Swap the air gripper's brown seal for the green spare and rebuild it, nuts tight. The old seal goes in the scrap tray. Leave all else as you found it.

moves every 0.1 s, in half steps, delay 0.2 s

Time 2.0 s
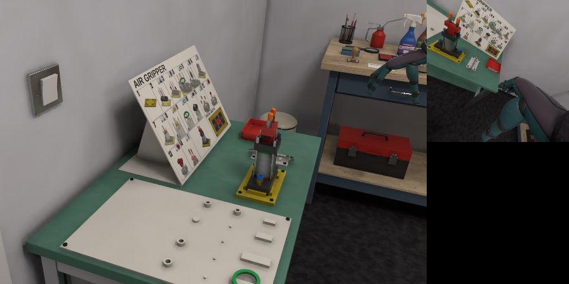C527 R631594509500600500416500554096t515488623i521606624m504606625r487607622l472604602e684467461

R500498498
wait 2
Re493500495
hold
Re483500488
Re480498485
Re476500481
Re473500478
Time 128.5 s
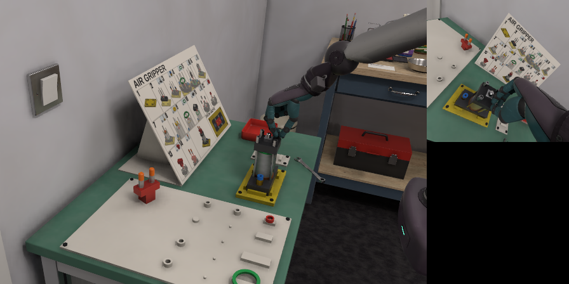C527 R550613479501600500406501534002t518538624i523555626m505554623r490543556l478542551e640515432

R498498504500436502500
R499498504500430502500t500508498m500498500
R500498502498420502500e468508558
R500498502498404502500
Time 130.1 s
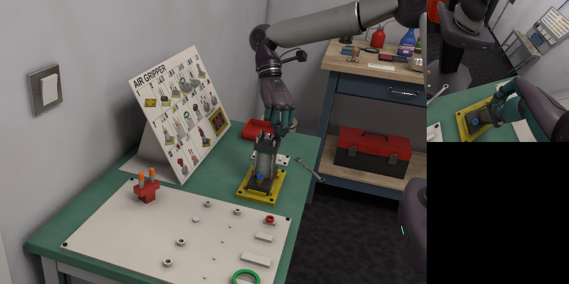C527 R550613480500600500540500408002t514538624i524555625m505554624r490543556l478542551e610531469

R502500500
hold
Ri500502500m500501500r500499502l500499501
Rt500499500m500502501r501496504l501497503
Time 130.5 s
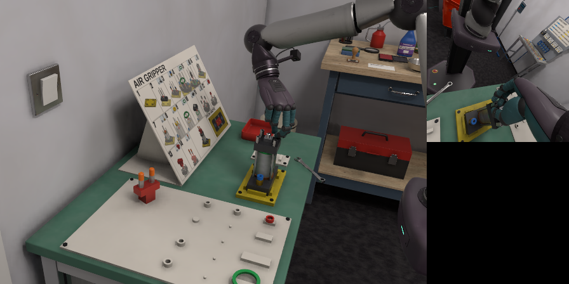C527 R550613480500600499544500410010t514534624i524559626m506558624r490543556l478542551e609531470

Rt501499500i499502500r500499505l500499504
Rm501502501r500499503l501499503
Rr500500506l501500506
hold
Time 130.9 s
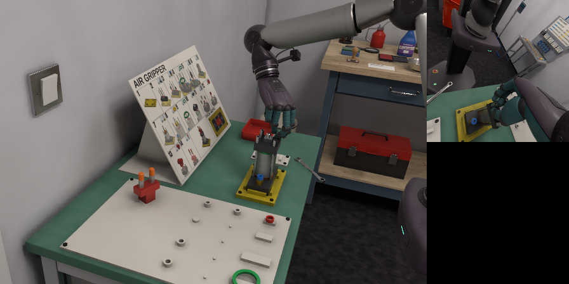C527 R550613480500600500543500410013t515533624i524561626m506560625r490541560l478540554e609531470

Rm500501500r500499505
Rr500500502
R502494498500510500500
R504484499502528500500
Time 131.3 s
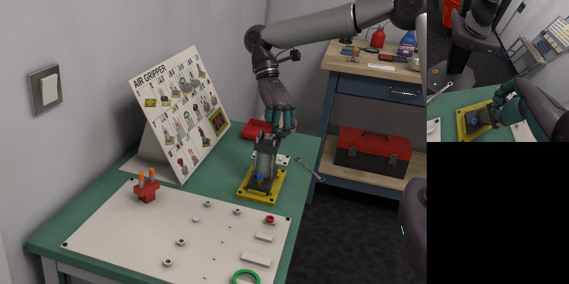C527 R550613480500600500543500410013t515533624i523561626m506561625r490540566l479540559e609531470

R504476499502560500500
R504472499500598500500
R504476501500626502500
R504484501500642502500
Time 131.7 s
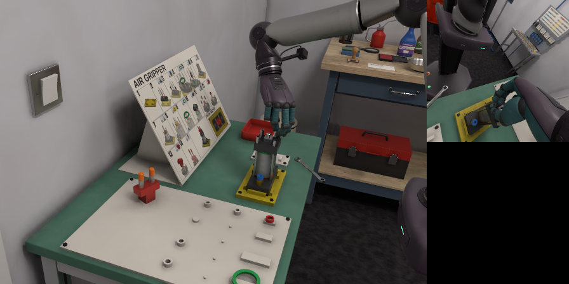C527 R550610479500600501518501402013t515533624i523561626m506561625r490540566l479540559e614528467

R502490500500648502500
R502494500500652502500
R504498501500652502500
R504498501500650502500
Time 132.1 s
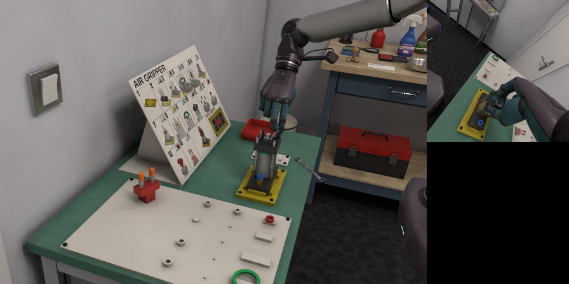C527 R550608479501600501443501418014t515533624i523561626m506561625r490540566l479540559e626520455

R504498501500642502500
R504498501499632504500
R504498501501618504500
R504498501502600502500
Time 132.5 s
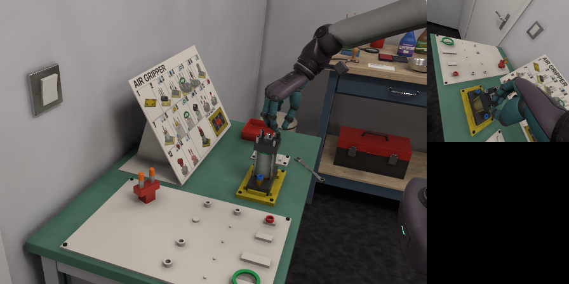C527 R550608479501600500401501483014t515533624i523561626m506561625r490540566l479540559e636515438

R502498498502584502500
R500498498502572502500
R498498498502566502500
R498496498502564502500
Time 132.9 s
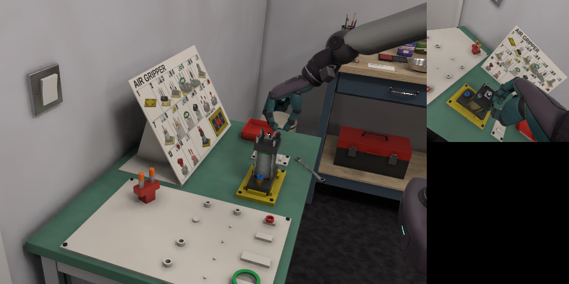C527 R551609479501600500406501533014t515533624i523561626m506561625r490540566l479540559e642515430

R498498498502564502500
R498498500500564502500
R500496502502566502500
R500496502502574502500
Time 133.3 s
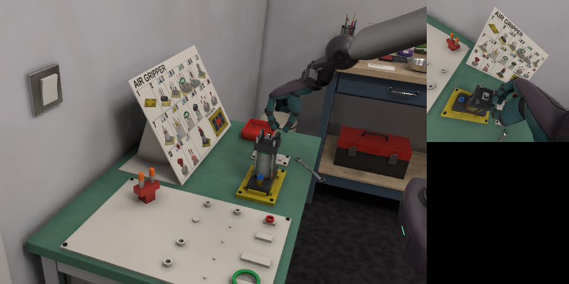C527 R551609479501600499423501563014t515533624i523561626m506561625r490540566l479540559e643515429

R500496502502586500500
R499498504502600500500
R498496504502616502500
R498498504502632502500
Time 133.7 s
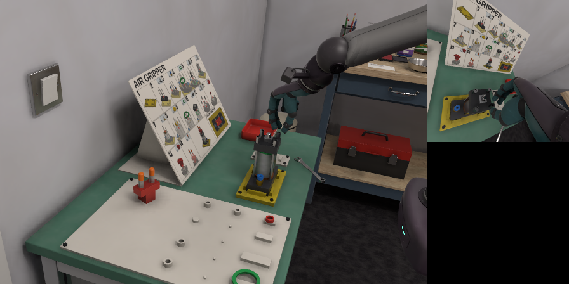C527 R550609478501600499457501590014t515533624i523561626m506561625r490540566l479540559e639515432

R498498502502642500500
R500498502502650498500
R502500500502652498500
R502502498500652498500e384548558
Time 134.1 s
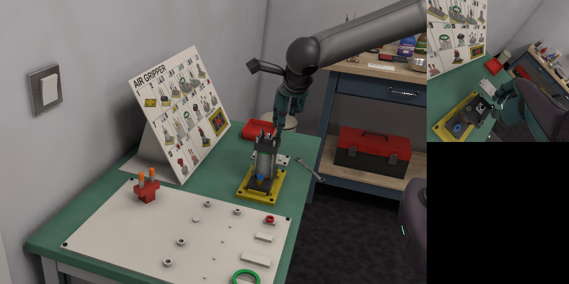C527 R550608479499600499530501596014t515533624i523561626m506561625r490540566l479540559e624517442

R502508498498652498500
R504516501498650498500
R504524501498634498500
R502526500498612498500e439536516
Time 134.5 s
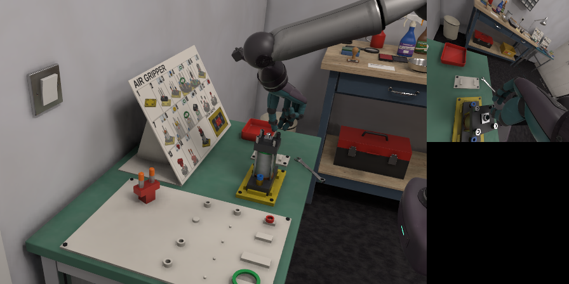C527 R550609479499600501591501542014t515533624i523561626m506561625r490540566l479540559e607525451

R502520498498574498500e459522503
R500510498498540500500t500504501i500494500m500496501e476512497
Re488506496
Rt500504500i500494500m500495500
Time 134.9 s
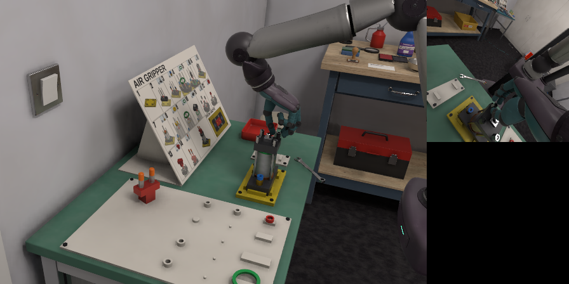C527 R550613479500600501600500495012t515533624i523560626m506561625r490540566l479540559e600529453

Rt500506499i500493499m500494499
R502500500500494500500t500506499i500499499m500494499
R502500500500454500500t500501500m500494500e506488472
R502500500500408500500t500503499i499496499m500498499
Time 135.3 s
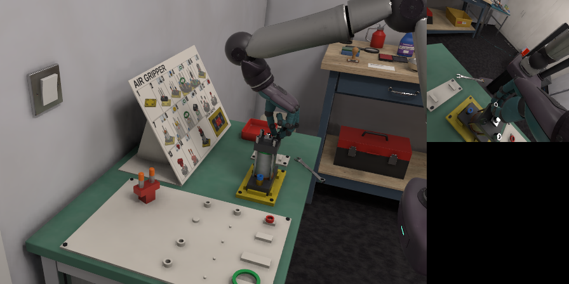C527 R550613479500600500600500493003t515538625i524555626m507555626r490540566l479540559e599529452

R504498501500372500500t501507497i499493498m500497497r500500498l500500498
R502498500500356500500t500512496i498491498m499497497r500500497
R502498500500350500500t500512496m499496498l501500497
R502498500502348498500i498494498r500500497
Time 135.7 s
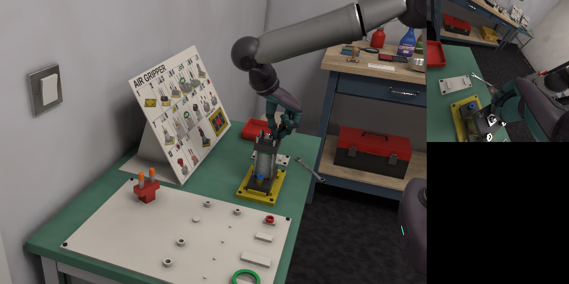C527 R550613479499600500587501549001t515538624i524553626m506554625r490540564l479540558e605524446

R504498501502348498500m500495498r500500497l501500498
R504498499502352498500t502511496l500500498
R504498499502362500500i499495498r500500497l500500498
R504498499502376500500
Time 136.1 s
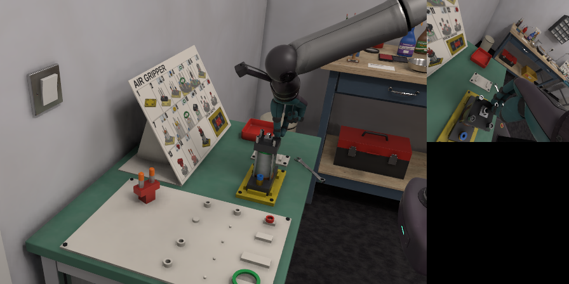C527 R550613479500600499523501597000t514538624i523552625m506554625r490540561l479540555e622517439

R504498501502394500500m500496498r500501497l500500498
R502496500502410500500
R502498502502424502500
R502498502500432502500r499501498l500501498
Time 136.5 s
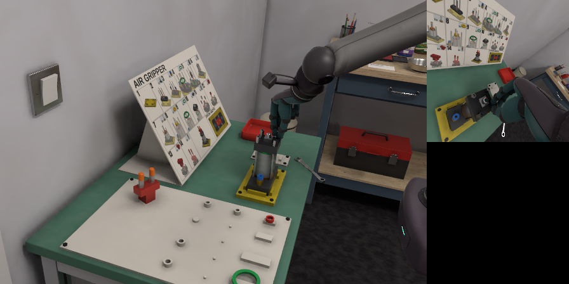C527 R550613479501600500461500592000t515538624i524553626m506554625r490541558l479540553e636515434

R502498502500438502500
R502498502500442500500
R502498502500442500500r500502499l500501499
R502498502500442500500
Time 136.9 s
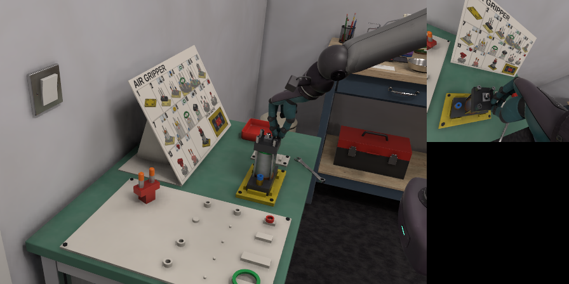C527 R550613479501600500431501573000t515538624i524553626m506554625r490541556l478541551e640515431

R502498502502442502500
R502498502502444502500
R502498502502444502500
R500498502500442502500
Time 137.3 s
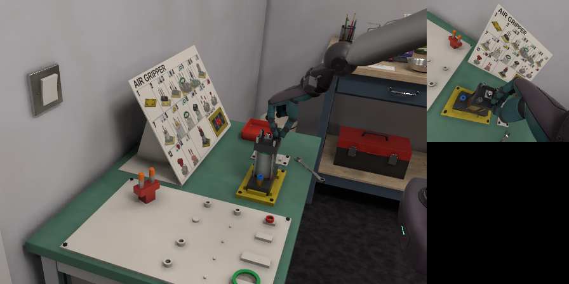C527 R551613479501600500412501548000t515539624i524553626m506554625r490543556l478542551e641515431

R500498502500442502500
R500498502500440502500
R500498502500438502500
R500498502500432502500
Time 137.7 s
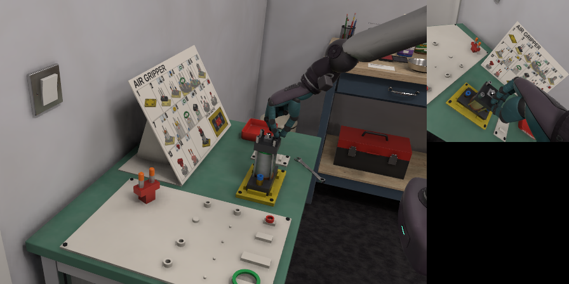C527 R551613479501600500402501519000t515539624i524553626m506554625r490543556l478542551e639515433

R500498502500424502500e469506550
R500498502500412500500
R498498502500396500500
R498498502500378500500
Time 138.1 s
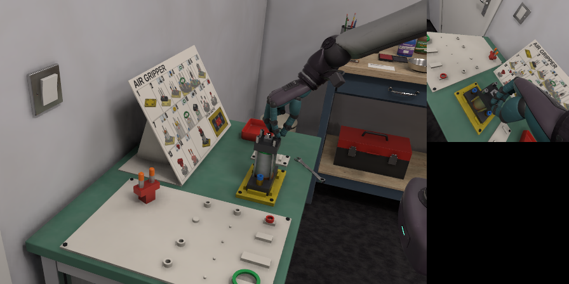C527 R551613479500600500402500479000t515538624i524553626m506554625r490543556l478542551e634515440

R500498502500364500500
R500498500498354500500
R502500500498348500500
R502500500498346498500
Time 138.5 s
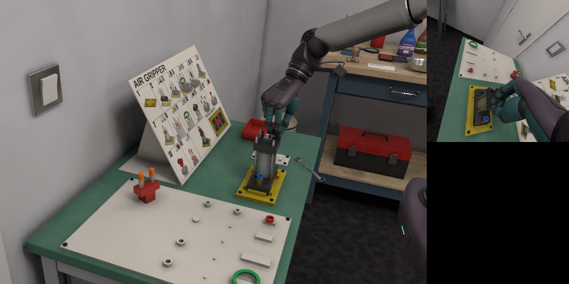C527 R550612480500600501438501421000t516538624i524553626m506552624r490543556l478542551e625520455

R500498500500346498500
R500498500500354498500t500509497i499495498m500498499
R500498500500392498500t500503499i500498499m500499499
Rt500499500i500501500m500501500
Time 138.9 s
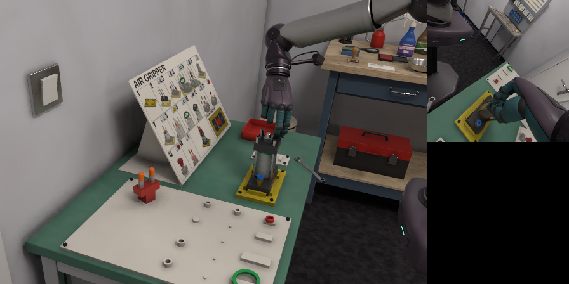C527 R550613480499600500517501401000t516538624i524554626m506553625r490543556l478542551e613528467

Rt500496500i500503500m500503500
Rt500495500i499505500m500505500
Rt499494500i499507499m500507500r500498504l500499504
Rt499497500i499507499m500507500r500499504l500499503
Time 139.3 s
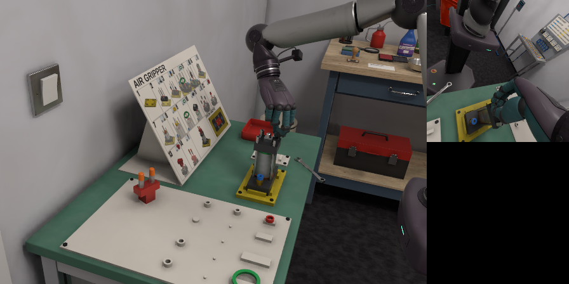C527 R550613480500600500542500409007t516535624i524557626m506556625r490543556l478542551e609530468

Ri500503500m500504501r500498507l501498506
Rm500501500r500500504l500500503
Rm500499500r500500504l500500503
Ri500499500m500499500r500500502l500500502
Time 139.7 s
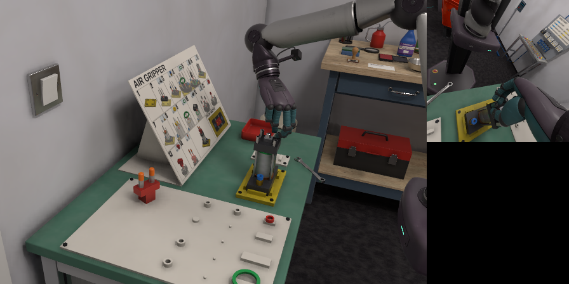C527 R550613480500600500543500410016t515532624i524563625m506562625r490541562l478540556e609530468

Rr500500502
hold
Rr500500501l501500501
Rr500499501
R502498500500502500500
R502490498500518500500r500499501l500499501
R502480498498540500500
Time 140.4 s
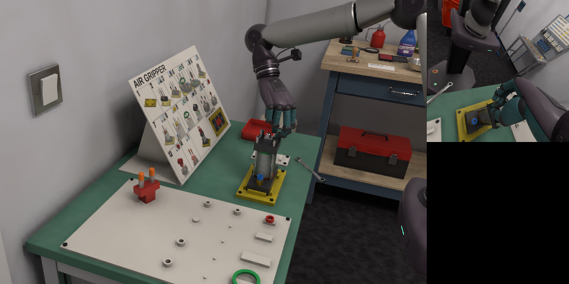C527 R550613480500600500542500409015t515532624i524562625m506561625r490541565l479540559e609530468

R502474498498576500500
R502474500500610502500
R504480501500634500500
R504488501500646500500
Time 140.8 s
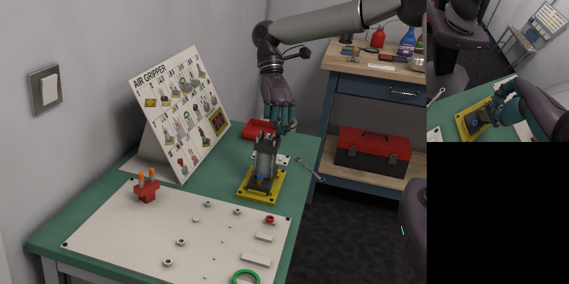C527 R550610479500600500510500400015t515532624i524562625m506561625r490540566l478539560e614527466

R502492500500652502500
R502496500500652502500
R504498501500652502500
R504498501500648502500
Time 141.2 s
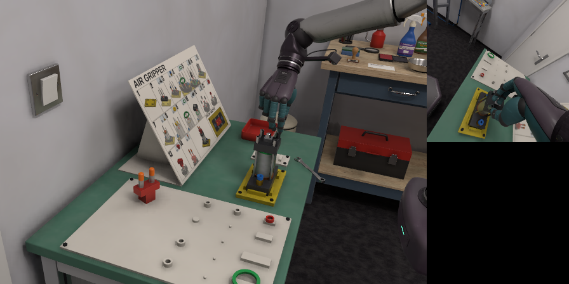C527 R550608479501600500435501424015t515532624i524562625m506561625r490540566l478539560e627519453

R504498499500636502500
R504498499500624502500
R504498499502608502500
R502498500502592502500
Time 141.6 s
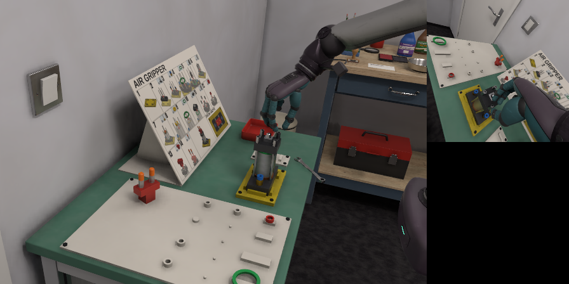C527 R550608479501600499400501491015t515532624i524562625m506561625r490540566l478539560e637515437

R500498500502578502500
R500498500502570502500
R500498498502566502500
R498496498502566502500
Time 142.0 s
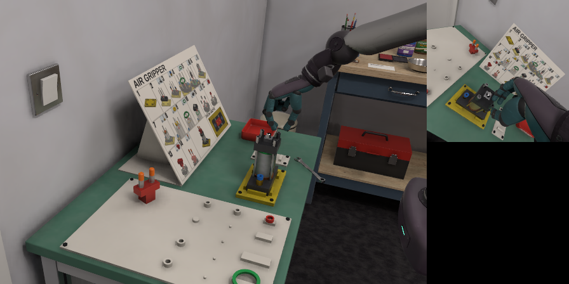C527 R551609479501600499407501537015t515532624i524562625m506561625r490540566l478539560e642515430

R498496498502566502500
R498496500502566500500
R498498502502572500500
R500498502502584500500
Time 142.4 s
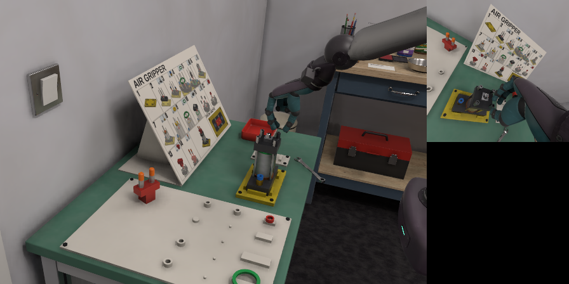C527 R550608479501600499426501567015t515532624i524562625m506561625r490540566l478539560e643515429

R499498504502596502500
R499496504502612502500
R499496504502628500500
R499496504502640500500
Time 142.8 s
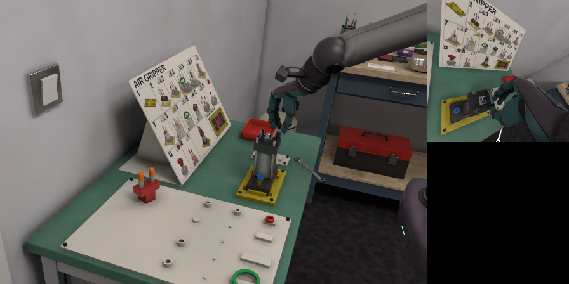C527 R550608479500600498467502594015t515532624i524562625m506561625r490540566l478539560e638515434

R500498502502648498500
R500500500502652498500e375538565
R502500498501652496500
R502506500499652496500
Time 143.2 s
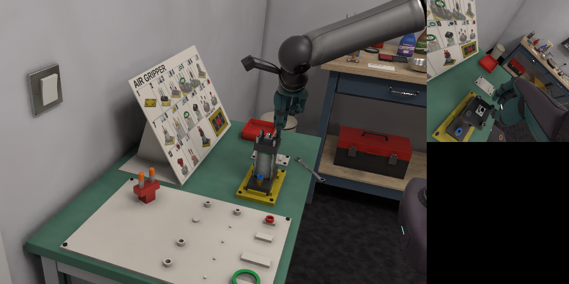C527 R550608479498600499543501590015t515532624i524562625m506561625r490540566l478539560e620518443

R504514501498652498500
R502522498498640498500
R502526498498620498500e433540522
R502522500498586498500e453528506
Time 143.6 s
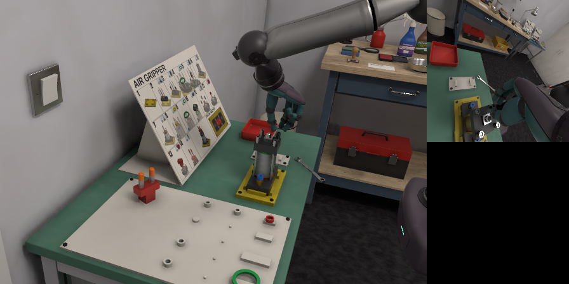C527 R550610479499600501595501530015t515532624i524562625m506561625r490540566l478539560e605525451

Rt500501500i500497500m500498500
R502506500498522500500t500504500i500495500m500495500
Ri500495500
R502500500t500504500i500494500m500495500
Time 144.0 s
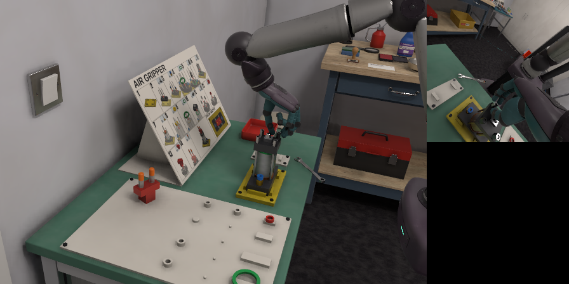C527 R550612479500600500600500494012t515533624i524559626m506560625r490540566l478539560e599529452

Rt500504500i500494500m500495500
Ri500494500m501500500
Rt501500500i499498499m500499499
Rt501504498i499497498m500497498r500500499
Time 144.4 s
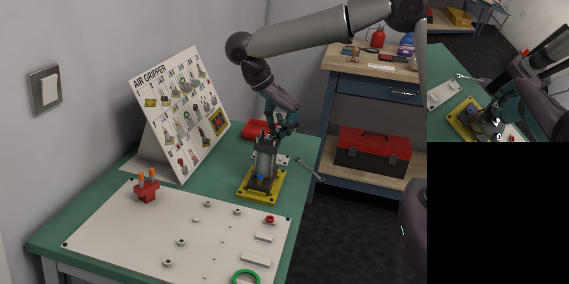C527 R550612479500600500600500493004t515537624i525554626m506555626r490540566l478539560e599529452

Rt501508497i498495497m499494497r500500497l501501498
Rt500507498i499495498m500495498
Rr500500497l501501497
R502498498500468500500m500497499r500500497
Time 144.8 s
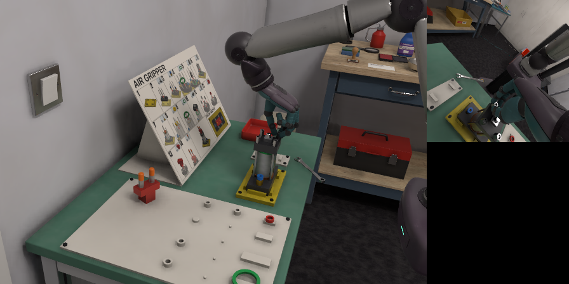C527 R550613479500600500600500493001t515538624i524554625m506554625r490540564l479539558e599529452

R502498498500422500500l500500498
R502498498500380502500t500506498r500500497l500500498
R502498498500358502500t501507497i498494498m500496498l500500498
R502498498502350500500t501508497m500495498r500501497l500501498
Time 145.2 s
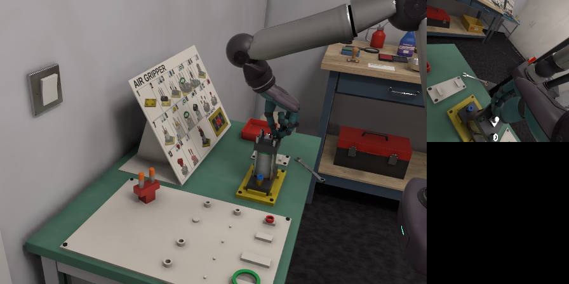C527 R550613479500600499597501525001t515538624i524554625m506555625r490540561l479540555e602526449

R502498500502348500500t501509497i498494498l500501498
R502496500502348500500r500501498l500501498
R502498500502350500500r500501498l500501498
R504498499502358500500t501510497
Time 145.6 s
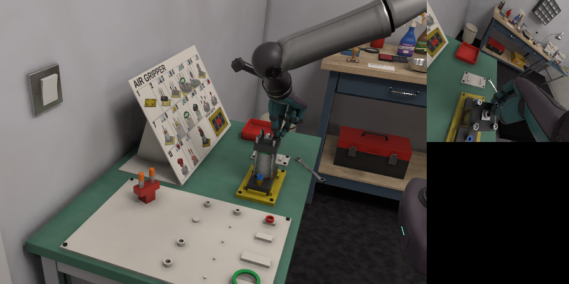C527 R550613479499600499548502588001t515538624i524553625m506554625r490541558l478541553e617519442

R504498499502372500500
R504498499504388501500r499501499l500500499
R502498500504406502500
R502498500502420502500
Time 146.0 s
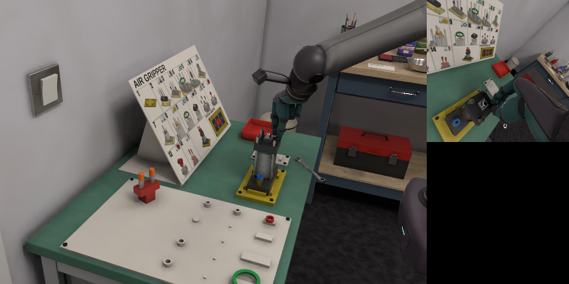C527 R550613479501600499477501597001t515538624i524553625m506554625r490542556l478542551e633515435

R502498500500430502500
R502498500500436502500
R502498500500440502500
R502498502502442500500
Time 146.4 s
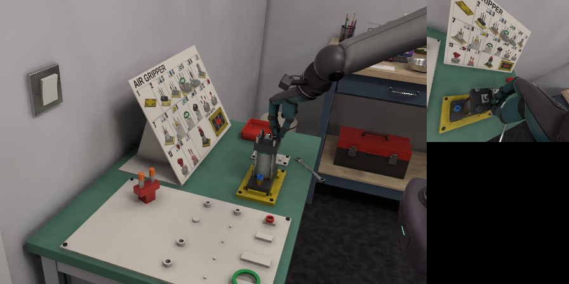C527 R550613479500600499439501579000t515538624i524553626m506554625r490542556l478542551e640515432

R500498502502442500500
R500498502502442500500
R502498502502442502500
R500498502500442502500
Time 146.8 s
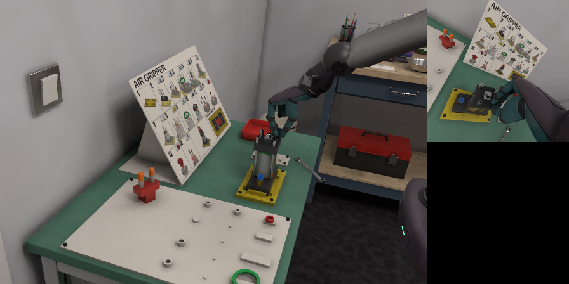C527 R550613479501600499417501556000t515538624i524553626m506554625r490542556l478542551e641515431

R500498502500442502500
R500498502500442502500
R500498502502442502500
R500498502502440502500
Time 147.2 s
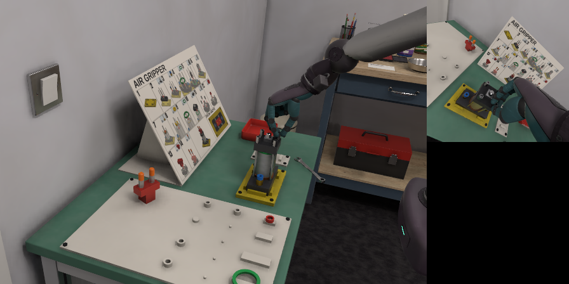C527 R550613479501600499404501528000t515538624i524553626m506554625r490542556l478542551e640515432

R500498502500436502500
R500498502500428502500t500509497i499495498m500497499r500501500
R500498502500418502500t500510496e466508562
R500498502500400502500
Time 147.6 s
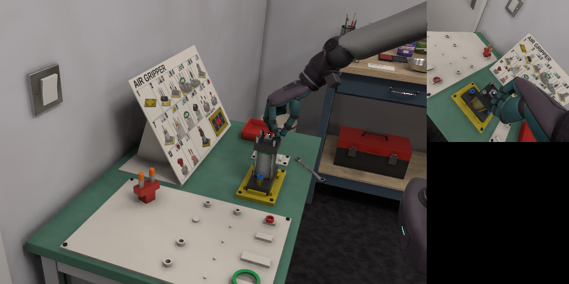C527 R550613479501600500400501494001t515538624i524553625m506554625r490542556l478542551e636515437

R498498502500382502500m500496498
R500498502500368502500
R500498502498356500500
R500500500498350500500
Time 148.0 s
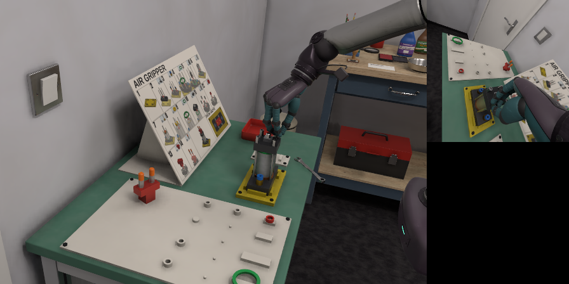C527 R550612479500600501421500439001t515537624i524553625m507554625r490543556l478542551e629518450

R500500500500346498500
R502500500500346500500
R500498500500348498500t501510497i499496499m499497499
R500498500500380498500t500504499i499498499m500499499
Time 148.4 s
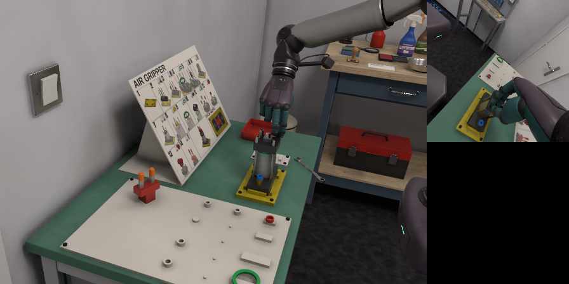C527 R550612479499600500491500400001t515538623i524553625m507554625r490543556l478542551e617525465

R500498500500426498500t500499500i500500499m500501500
R500498500500464498500t500497500i500502499m501503500
Rt499495500i500504500m500505500
hold
